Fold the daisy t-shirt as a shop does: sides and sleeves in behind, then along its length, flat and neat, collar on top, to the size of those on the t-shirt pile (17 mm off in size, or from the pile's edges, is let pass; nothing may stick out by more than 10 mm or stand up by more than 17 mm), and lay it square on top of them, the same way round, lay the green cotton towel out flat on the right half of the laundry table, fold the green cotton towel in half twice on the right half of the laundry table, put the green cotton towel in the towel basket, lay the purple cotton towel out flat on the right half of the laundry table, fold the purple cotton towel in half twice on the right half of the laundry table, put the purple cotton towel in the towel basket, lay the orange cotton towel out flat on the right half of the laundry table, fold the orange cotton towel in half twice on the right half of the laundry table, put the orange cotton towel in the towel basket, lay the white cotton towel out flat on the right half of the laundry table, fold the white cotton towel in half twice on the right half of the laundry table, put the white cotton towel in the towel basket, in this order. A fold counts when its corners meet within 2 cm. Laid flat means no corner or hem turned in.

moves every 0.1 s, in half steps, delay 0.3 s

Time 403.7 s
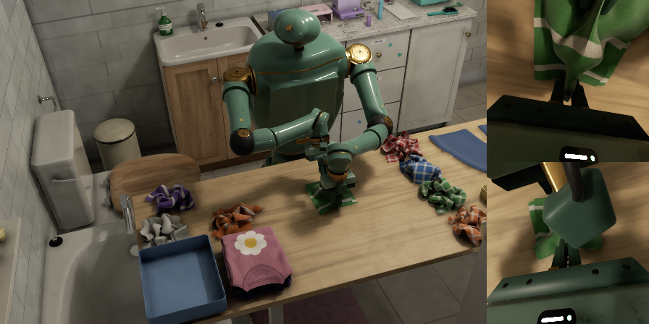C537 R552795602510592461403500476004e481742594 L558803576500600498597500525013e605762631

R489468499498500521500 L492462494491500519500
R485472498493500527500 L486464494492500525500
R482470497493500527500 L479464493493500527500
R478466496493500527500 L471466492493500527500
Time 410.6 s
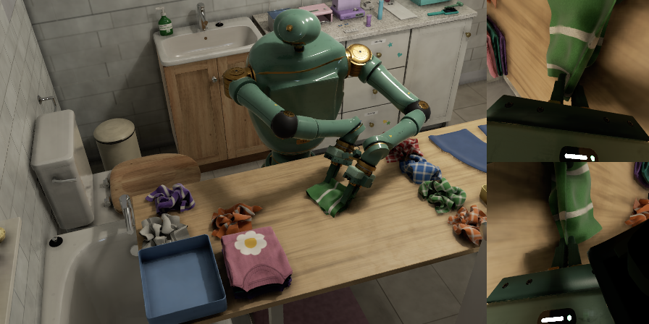C537 R555803605456579457431440460004e517734603 L566803577450580466569560539013e643760648

hold
hold
hold
R501498502
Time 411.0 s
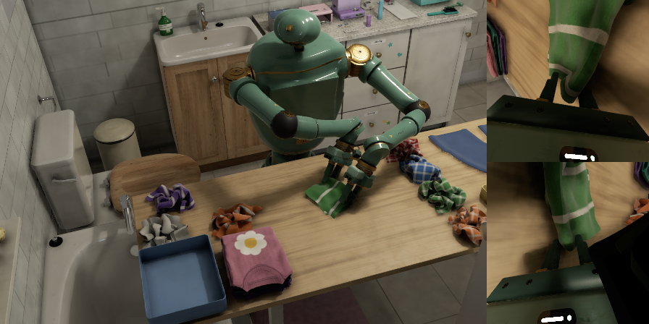C537 R555803606456579457431440460030e517734603 L566803577450580466569560539036e643760648

R503498503 L503500503
R506498507501500498500 L507498504502500499500
R508496508 L510496507501500498500
R511494509 L511494509
R513492509 L511494511
R515492508501500498500 L513492511501500498500
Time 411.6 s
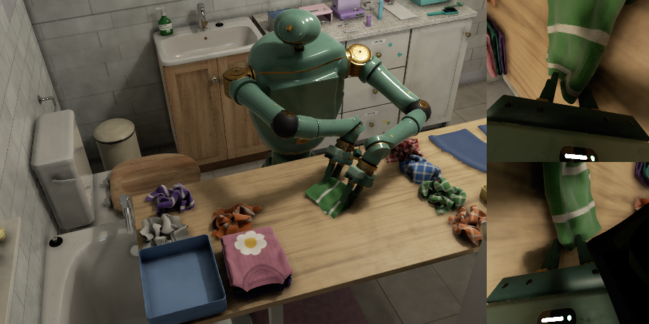C537 R556803606457579458430440460030e517734604 L567803577450580466570560540036e644760648

R515490508503500495500 L515490510503500495500
R515488510503500495500 L517486510503500495500
R515486510503500495500 L517484510503500495500
R515482508502500493500 L517480510505500495500
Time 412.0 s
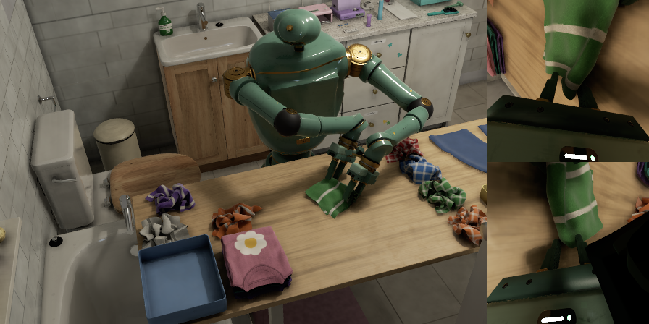C537 R559801608457580458430442460030e519733605 L570802579452581467571558540036e646759650

R510476507505500488500e487494491 L518472512506500490500
R508468506508500485500e475494484 L516462512507500488500
R505462505512500482500 L513454511508500485500
R505460503512500482500 L515450508510500485500
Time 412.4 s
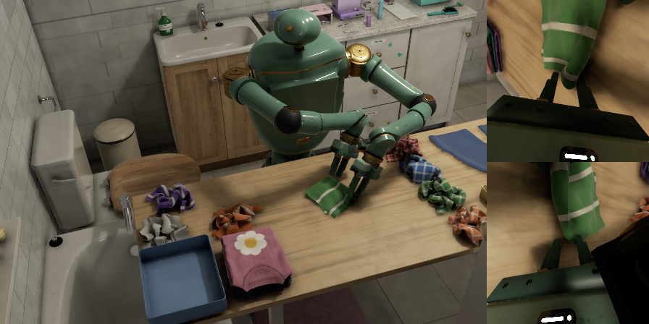C537 R562798610461583460427446458030e520731605 L574798581455584469573554542036e648755651

R504462501510500483500 L515452508511496487500
R500466500510500483500 L519454507511488489500
R491472498510502483500 L524460510512478490500
R484476494512502482500 L532462510512470492500
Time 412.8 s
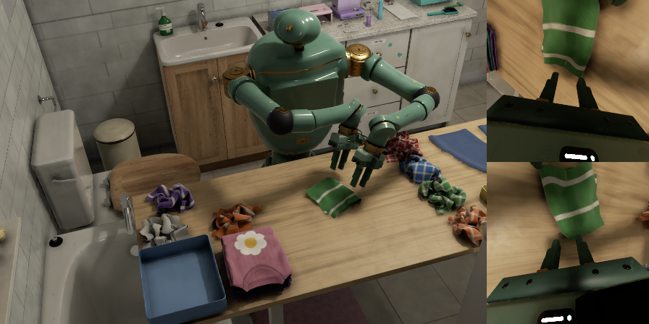C537 R563790611473590467421459454030e514729602 L577788583465590474578544545036e649746648

R476478488512500482500e438518478 L541464511515468494500
R471480485510500483500e431522478 L549462513515468494500
R465480485510500483500e426520481 L558460515513468494500
R462480484512500482500 L563458518513468494500
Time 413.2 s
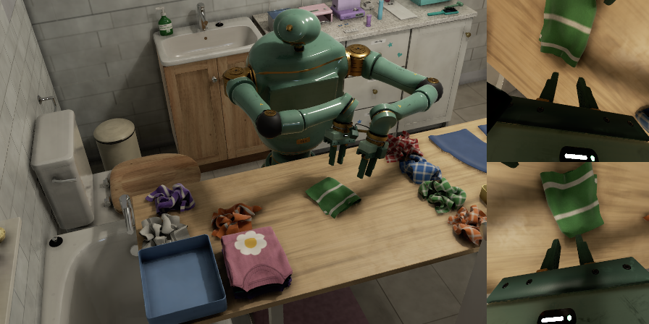C537 R561784609485595474416474452030e504728597 L583780585475594476571534562036e650737647

R460480482512500482500 L567456519515468494500
R459484480510500483500 L566458519515468494500
R466486483507500488500 L554466514511474495500
R476488490504500493500 L538478510507484496500
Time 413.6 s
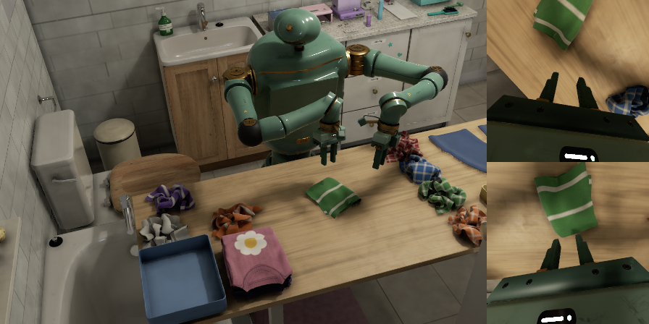C537 R554780606499598482414490451030e488733593 L596771588484597481555525580036e654728650

R489492497 L521488507
R496498499 L507496502502498499500
hold
hold
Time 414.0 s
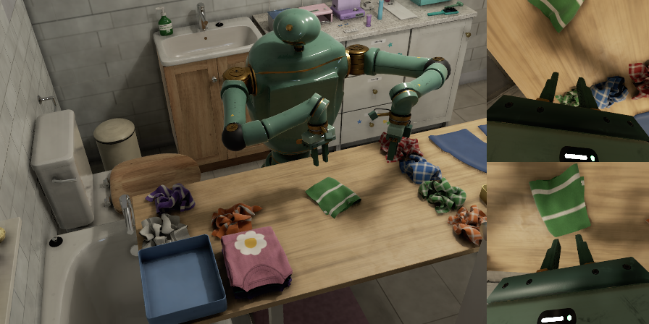C537 R547777603508599486413500450030e475736593 L606765591490598485542518589036e657721655

hold
R488504495507498494500
R473510487513496488500e448546508
R461516480518494483500e426564519
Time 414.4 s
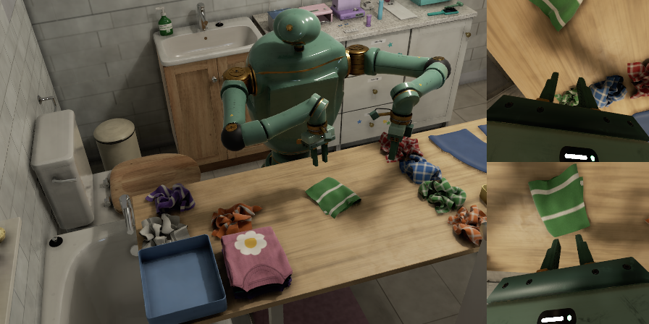C537 R547777603507599486413499450030e474736593 L607765591490598486541517589036e657721655

R458520474521494478500e416568528
R457524473522492475500e417568536
R460526476524492475500e428564541
R472526481524492475500
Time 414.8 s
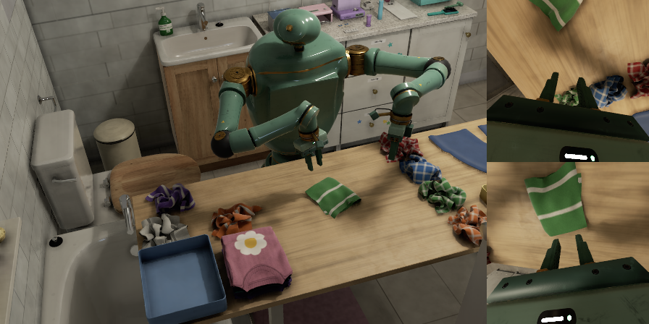C537 R541780599518598497416513448030e465744595 L607765590490598486542517589036e657721655

R484526486524492475500
R494526487524494475500
R499528488524496473500
R501530489525498472500
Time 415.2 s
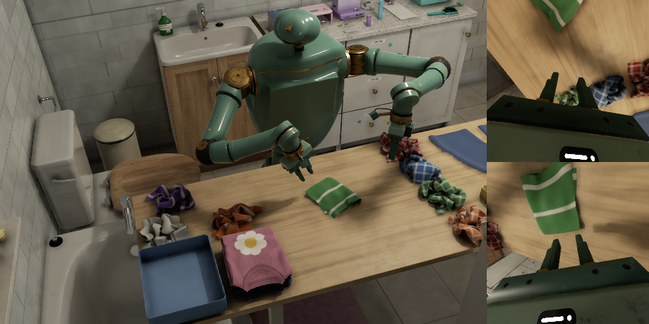C537 R534785595536592516424538448030e450758603 L607765591490598486542517589036e657721655

R502528493524498473500
R503528495524498473500
R499528496522496475500
R498530499514498484500
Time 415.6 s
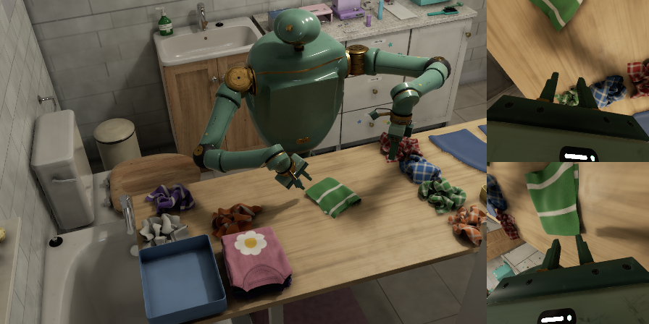C537 R534792592552579533435562455030e446767610 L607765590490598486542517589036e657721655

R498532501506500492500
R501526502
R500516500
R500508500
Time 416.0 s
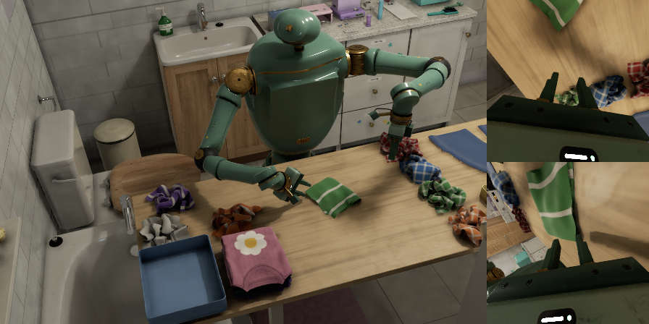C537 R534798591563565543447576463030e446774615 L607765590490598486542517589036e657721655

hold
hold
hold
hold
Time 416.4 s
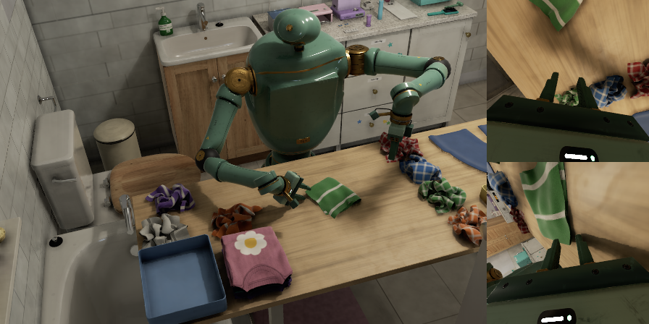C537 R534802591563564543447577463030e446776616 L607765590490598486542517589036e657721655

R503502503
R507506504
R510506506e513512503
R512502507
R513500511
R516500512
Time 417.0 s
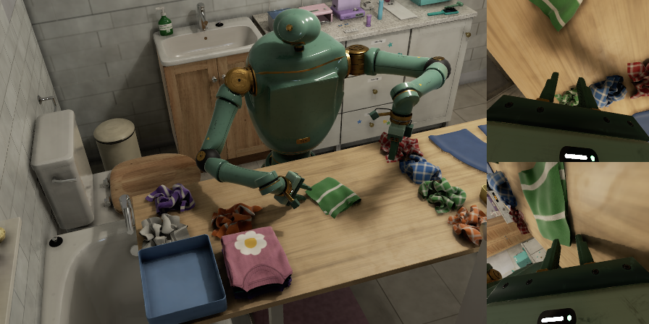C537 R535802591563564543447577463030e447776616 L607765591490598486542517589036e657721655

R515498510
R515498510
R515500510
R513500511
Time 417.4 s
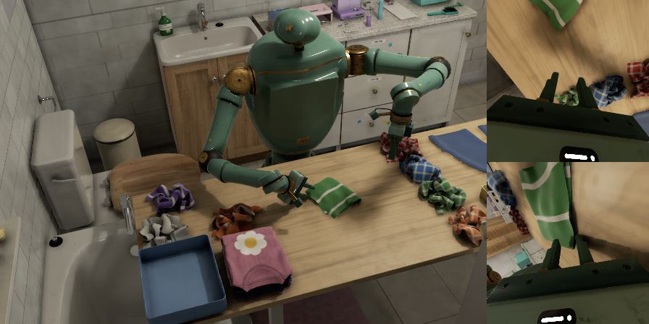C537 R538803593563564543447576463030e449778616 L607765591490598486542517589036e657721655

hold
hold
hold
R496500499
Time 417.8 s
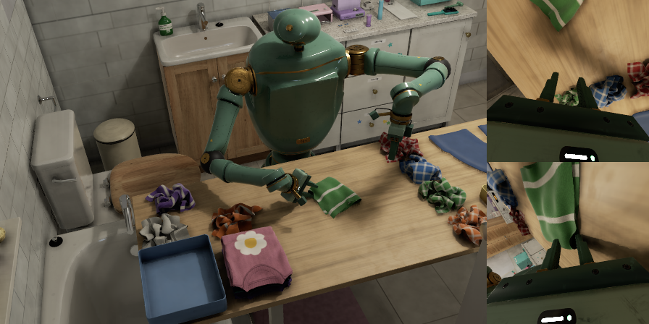C537 R541803595563564543447576463030e450779616 L607765591490598486542517589036e657721655

R491498496
R485498492
R482498488
R482498488
R482498488
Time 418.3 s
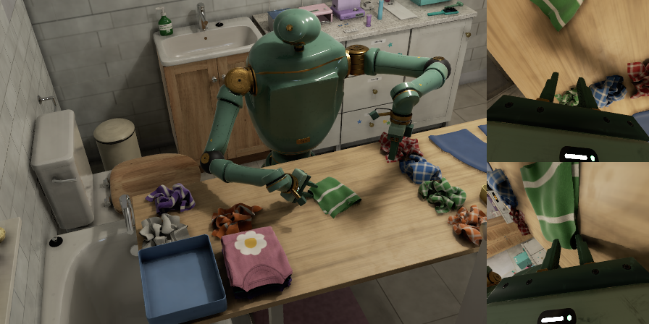C537 R540803595563564543447577463030e450779616 L607765591490598486542517589036e657721655

R483490490496500507500
R483482492492500515500
R491476496488500518500 L501498502
R496476499485500519500
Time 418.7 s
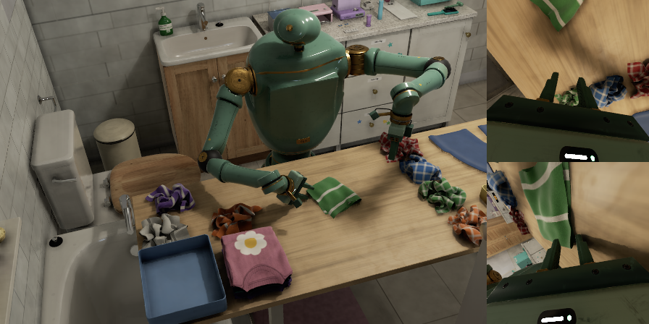C537 R536803592563564543447576463030e448777616 L607765591490598486542517589036e657721655

R500482500482500524500
R500488500481500528500
R501492504481498530500
R502494506479498531500
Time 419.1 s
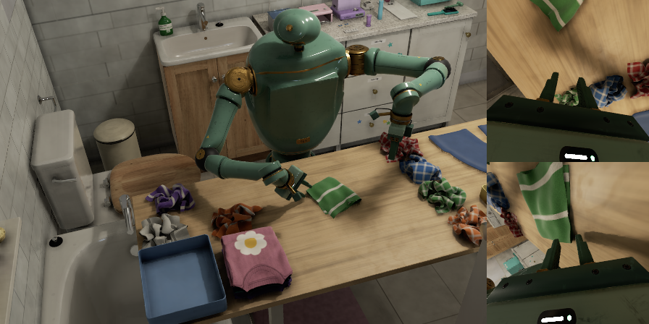C537 R534798591555575537438566458030e447772612 L607765591490598486542517589036e657721655

R504494505479500531500
R504494507479500529500e532472474
R506494507479500529500e537472475
R506494507479500529500
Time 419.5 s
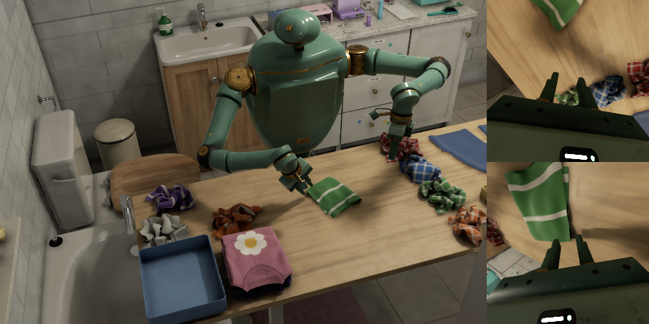C537 R534797592536589526426545449030e450765606 L607765591490599486542517589036e657721655

R504496505484500523500
R501498504490500515500
R501498502494498508500
hold
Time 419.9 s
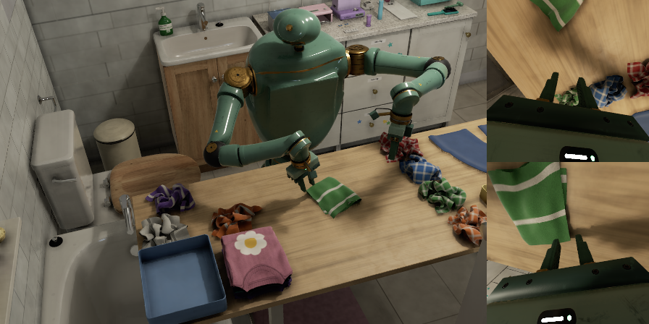C537 R535795593516598511419519445030e458758601 L607765591490599486542517589036e657720655

R501498502500500500500
hold
hold
R511504511497502503477
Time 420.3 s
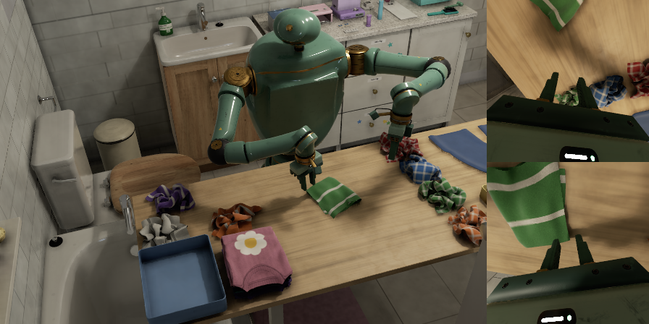C537 R536795593508599506418510443030e461755599 L607765591490599486542517589036e657721655

R526510520495506504500
R534512524493508506500
R532516524491508507500
R524518518491508507500
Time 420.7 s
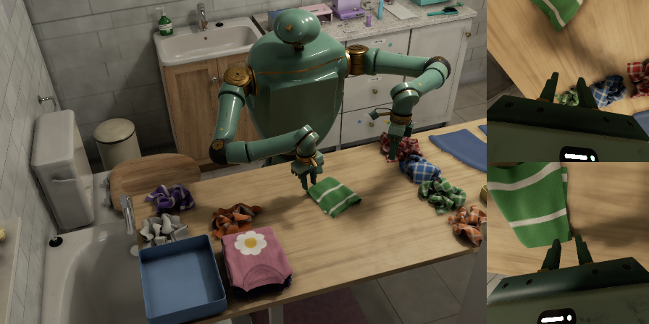C537 R537796594507600505417509444012e462755598 L607765591490599486542517589036e657721655

R514520515493508506500
R508520506495504504500
R503520503e504522507
R500518500
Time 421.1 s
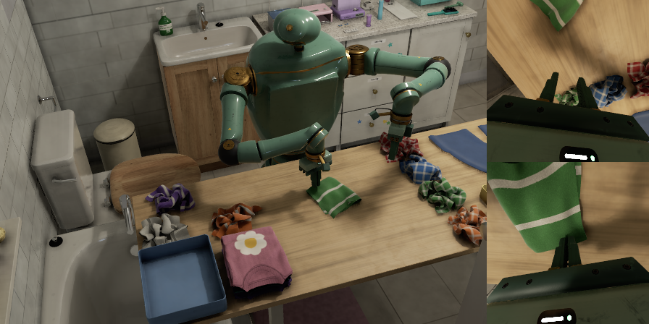C537 R543800599502600499414502449004e470755597 L607765591490599486542517589036e657721655

R498516501
R500514500
R499512502
R499510502
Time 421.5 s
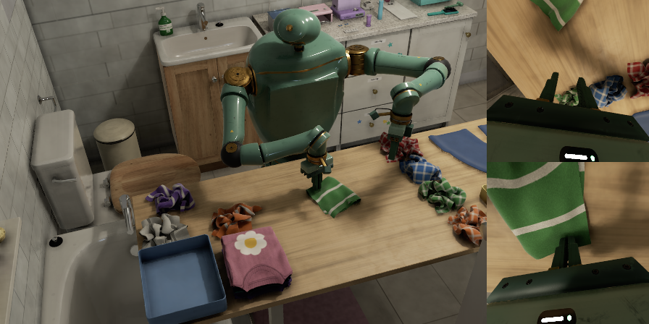C537 R544804599501600497413500450004e472758598 L607765591490598486542517589036e657721655

R497508505
R496504507
R493502510
R491502513
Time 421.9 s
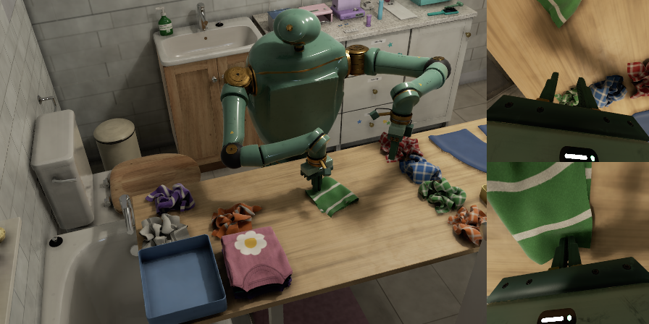C537 R544806599501600497413500450004e472760599 L607765591490598486542517589036e657721655

R491504513
R493504512
R494504514
R492506515
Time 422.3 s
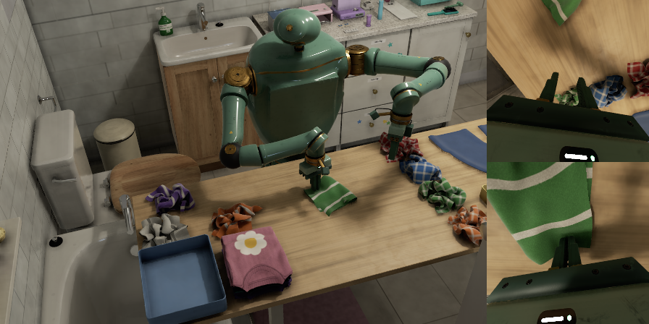C537 R543806601502600497413500450004e470760599 L607765591490598486542517589036e657721655

R491506513
R494506510
hold
hold
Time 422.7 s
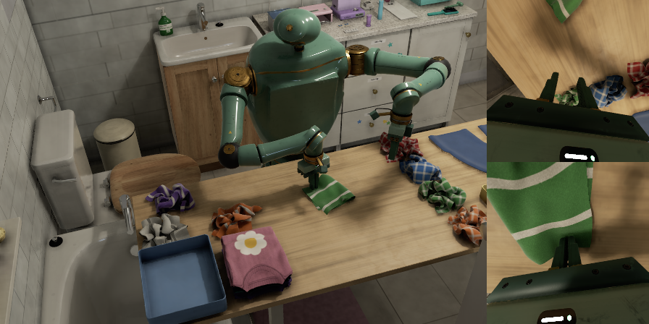C537 R541806604502600497413500450004e469760599 L607765591490598486542517589036e657721655

L483502492500506500471
L464506483502514499500
L445510474504522501500
L433514469504526501500
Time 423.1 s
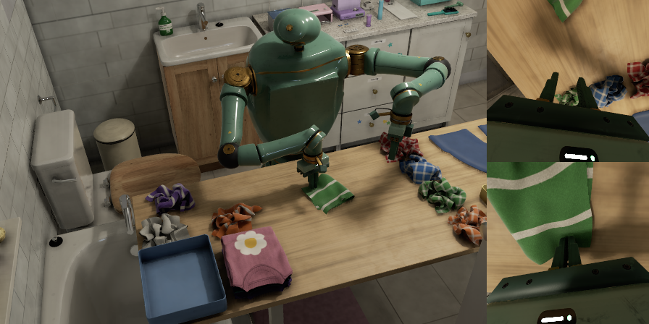C537 R541806604502600497413500450004e469760599 L606765590490598486542517589031e657721655

L424518467505530503500
L422522468505530503500
L424520472504530501500
L422522474504532501500
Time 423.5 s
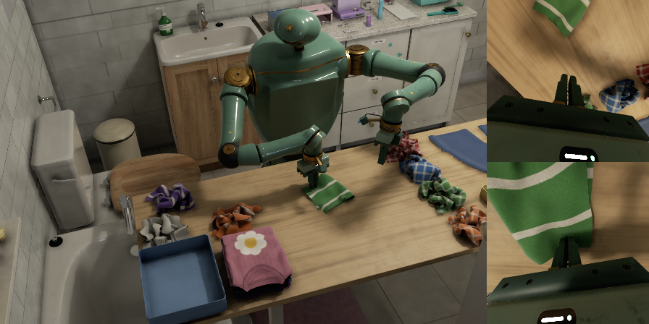C537 R541806604502600497413500450004e469760599 L592768584487599492559514580004e646723643

L423524478505530503500
L424528480503528503500
L426530481503522503500
L429530484501518504500
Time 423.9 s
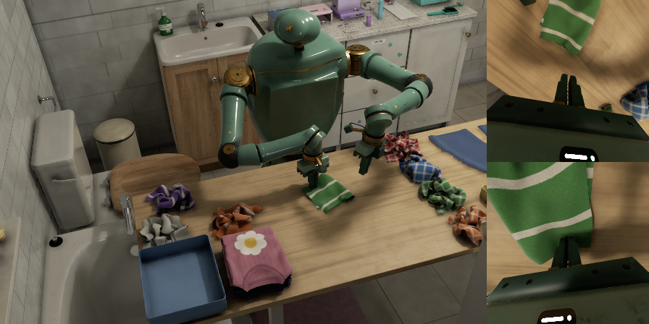C537 R541806604502600497413500450004e469760599 L578773579485599499573512567004e635725635

L430530486501514504500
L433532490501514504500e441516481
L431534492501514502500
L434536494501514502500
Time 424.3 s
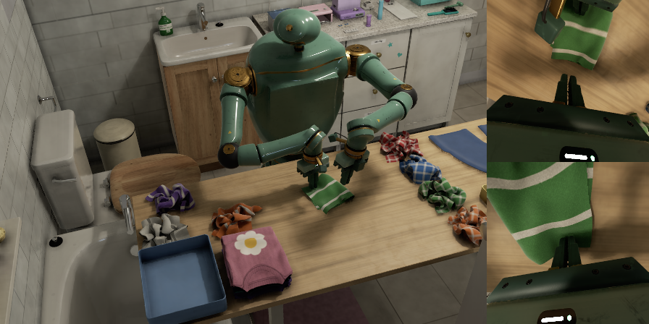C537 R541806604502600497413500450004e469760599 L562779575483598504583512555004e621730627

L437540497501516504500
L444542499502518506500
L465538501501514504500
L485532504501508502500
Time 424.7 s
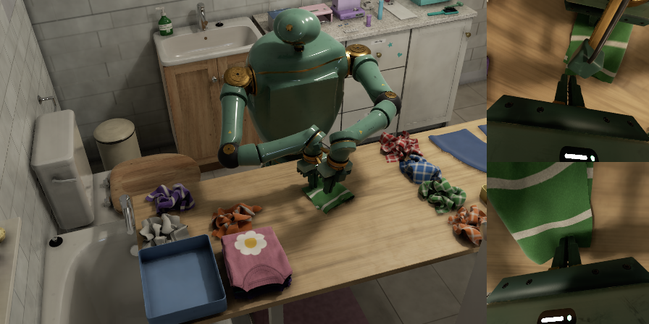C537 R541806604502600497413500450004e469760599 L548787574482598508588512546004e607735624

L494530508
L494532510
L496532507
L496530507
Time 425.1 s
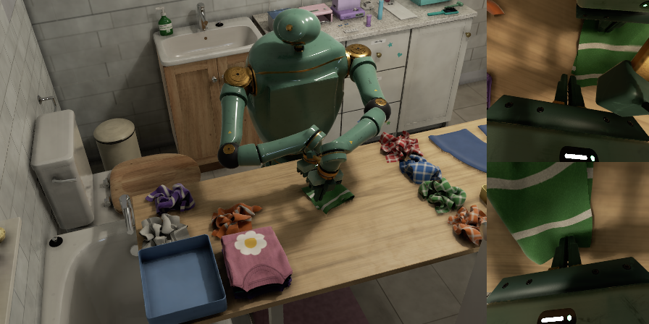C537 R541806604502600497413500450004e469760599 L541795574481597511592514538004e599740624

L497524505
L499516504
hold
L501502502
